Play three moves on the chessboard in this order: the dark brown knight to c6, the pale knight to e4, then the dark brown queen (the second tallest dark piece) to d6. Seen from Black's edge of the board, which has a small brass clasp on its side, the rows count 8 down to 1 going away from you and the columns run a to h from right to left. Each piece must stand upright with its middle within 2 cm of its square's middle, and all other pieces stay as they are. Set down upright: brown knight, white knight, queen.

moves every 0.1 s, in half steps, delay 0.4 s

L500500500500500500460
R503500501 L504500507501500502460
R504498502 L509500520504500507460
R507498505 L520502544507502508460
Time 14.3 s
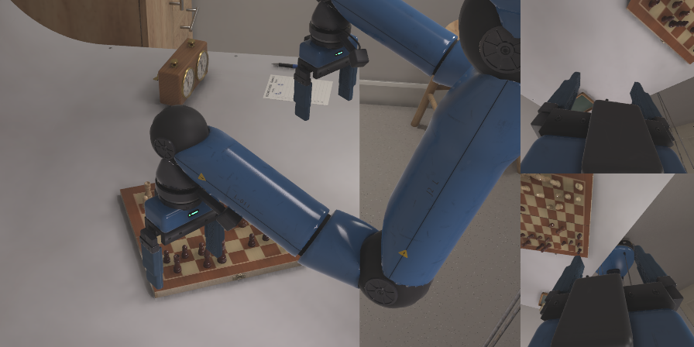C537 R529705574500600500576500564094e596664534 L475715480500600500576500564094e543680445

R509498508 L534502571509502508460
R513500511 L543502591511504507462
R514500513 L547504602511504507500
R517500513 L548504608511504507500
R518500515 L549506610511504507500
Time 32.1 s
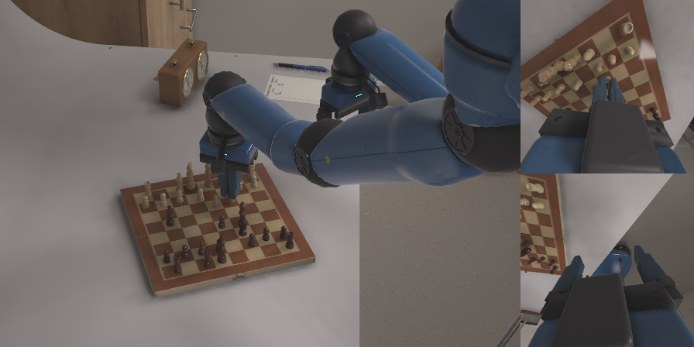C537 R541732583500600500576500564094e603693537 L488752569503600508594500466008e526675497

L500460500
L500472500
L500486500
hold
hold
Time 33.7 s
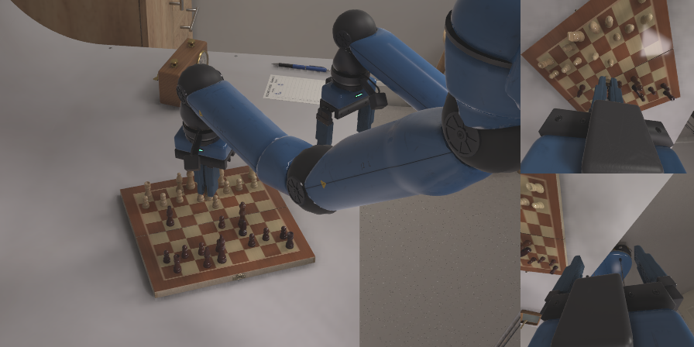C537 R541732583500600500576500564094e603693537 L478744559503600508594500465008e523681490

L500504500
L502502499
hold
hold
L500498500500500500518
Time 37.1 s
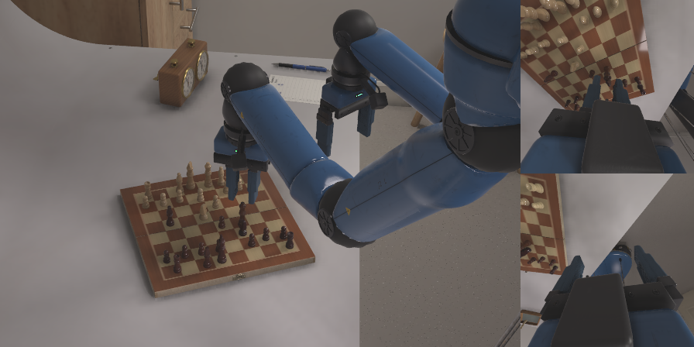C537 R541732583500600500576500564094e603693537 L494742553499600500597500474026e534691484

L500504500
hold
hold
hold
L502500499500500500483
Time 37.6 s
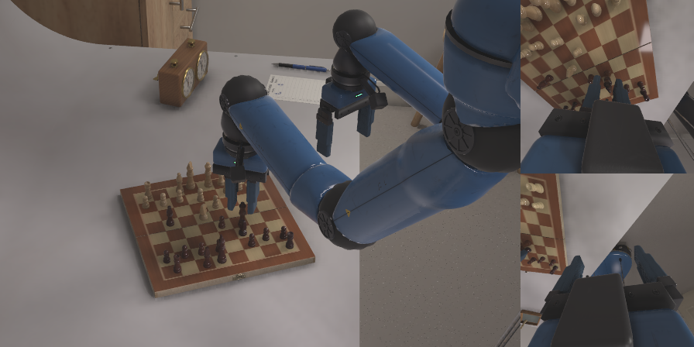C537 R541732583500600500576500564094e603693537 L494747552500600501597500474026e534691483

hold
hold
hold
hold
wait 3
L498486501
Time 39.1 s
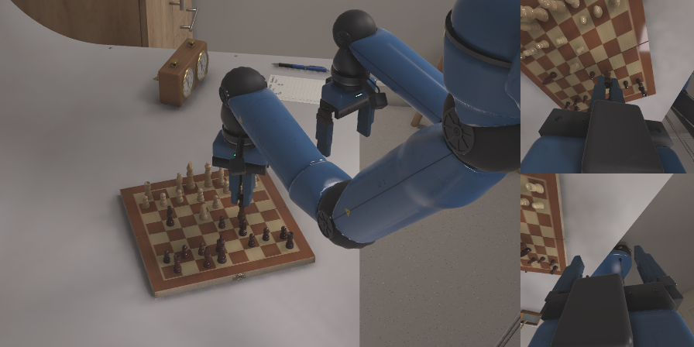C537 R541732583500600500576500564094e603693537 L494741553500600501597500474012e534691483

hold
L498498497500510500500
L495498491500522500500
L489500485500538500500
L486502480499550498500
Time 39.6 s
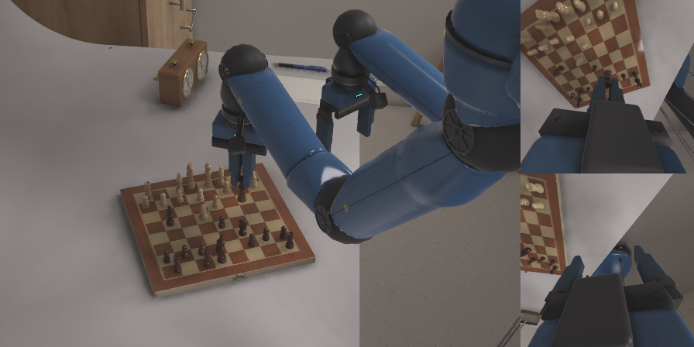C537 R541732583500600500576500564094e603693537 L494732553500600501597500474012e533690484

L483506478497560499500
L483516478498562501500
L486538480500552500500
L490556483500538500500
L495552491500522500500
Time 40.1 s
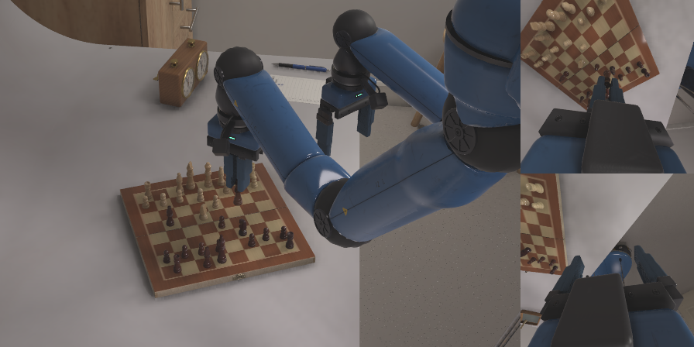C537 R541732583500600500576500564094e603693537 L492732550500600500586500449012e532690483

L498540497
L500526500
L500514500
hold
hold
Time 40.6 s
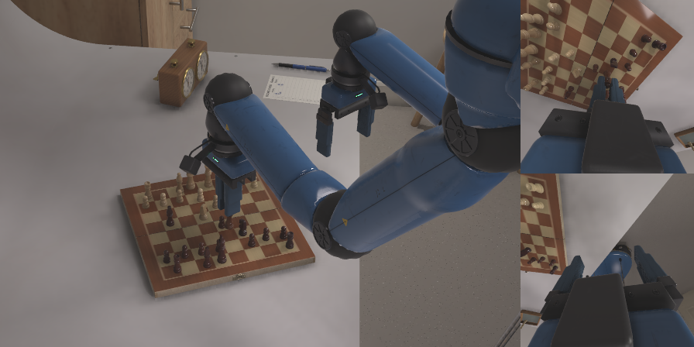C537 R541732583500600500576500564094e603693537 L488743545501600499558499418012e532692480

L500500500
hold
L502500499500500500537
hold
hold
hold
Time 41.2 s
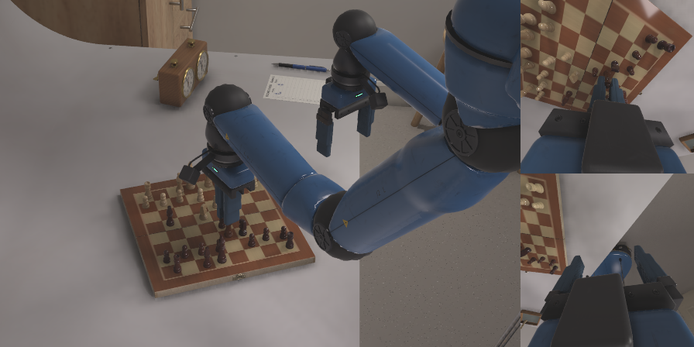C537 R541732583500600500576500564094e603693537 L488747545500600500558499418012e532693479

hold
L500498500
hold
hold
hold
L500484500
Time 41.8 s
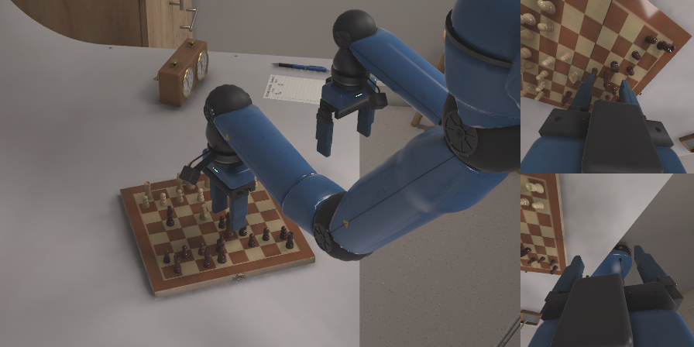C537 R541732583500600500576500564094e603693537 L488747545500600499558499418049e532693479

L500466500
L500444500501500502500
L500430500
L502436499
L502452499
L500474500
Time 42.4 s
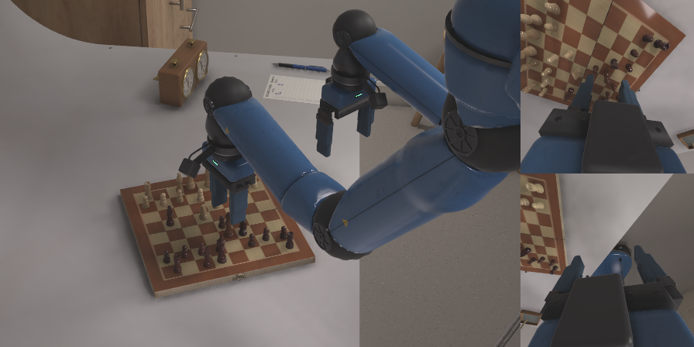C537 R541732583500600500576500564094e603693537 L488742545500600500558500418049e532693479

hold
hold
hold
hold
hold
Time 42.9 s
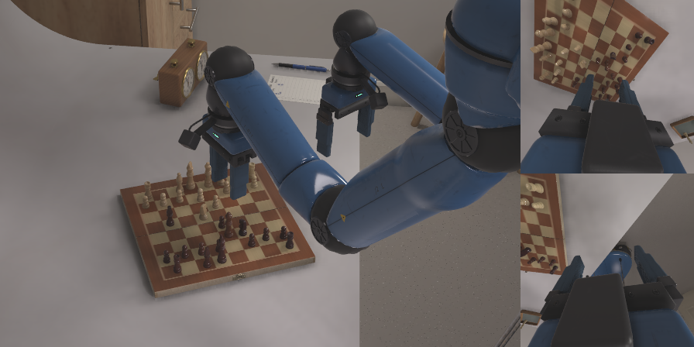C537 R541732583500600500576500564094e603693537 L488729545500600500558500418049e531691481

hold
hold
hold
hold
hold
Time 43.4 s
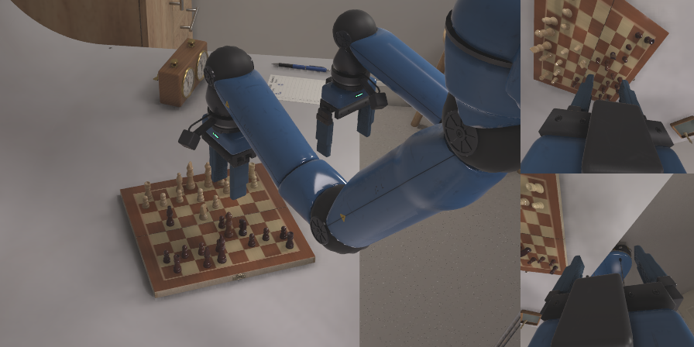C537 R541732583500600500576500564094e603693537 L488729545500600500558500418049e531691481

hold
hold
hold
hold
hold
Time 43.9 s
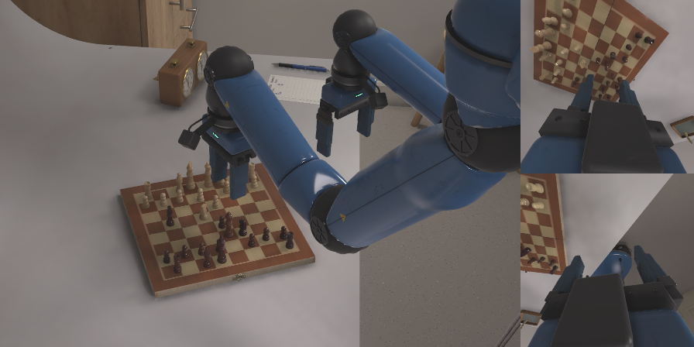C537 R541732583500600500576500564094e603693537 L488729545500600500558500418049e531691481

done
